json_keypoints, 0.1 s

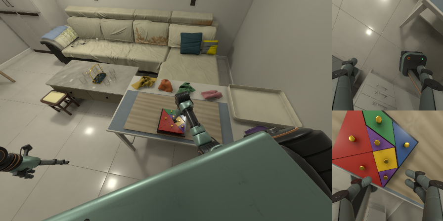R 465 -268 920, -3 -8 -100, 12 -99 8, 71, tips 0 -43 141, 12 46 145, -12 46 145. L 381 492 1028, 0 0 -100, 0 -100 0, 126, tips 0 75 145, 12 -74 147, -12 -74 147. Base. Head -20 56. Camera 121 -22 1634, 52 -19 -83, -34 -94 0
{"right": {"points": [468.6, -258.2, 1039.9, 459.2, -223.2, 916.7, 470.2, -313.7, 924.0], "thumb": [0.0, -42.6, 141.2], "index": [11.5, 46.0, 144.5], "middle": [-11.5, 45.9, 144.7]}, "left": {"points": [381.4, 492.5, 1148.3, 381.0, 419.1, 1028.5, 381.0, 565.2, 1028.1], "thumb": [0.0, 75.1, 145.4], "index": [11.5, -74.1, 146.5], "middle": [-11.5, -74.1, 146.5]}, "base": [0.0, 0.0, 0.000], "head": [-0.349, 0.976]}

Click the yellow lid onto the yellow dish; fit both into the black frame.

{"right": {"points": [419.6, -264.5, 1062.3, 406.6, -205.2, 937.2, 423.4, -344.0, 948.4], "thumb": [0.0, -72.6, 145.2], "index": [11.5, 73.0, 146.5], "middle": [-11.5, 72.9, 146.7]}, "left": {"points": [380.6, 492.1, 1148.7, 380.4, 418.9, 1028.9, 380.5, 565.0, 1028.6]}, "base": [-0.1, 0.0, 0.000]}
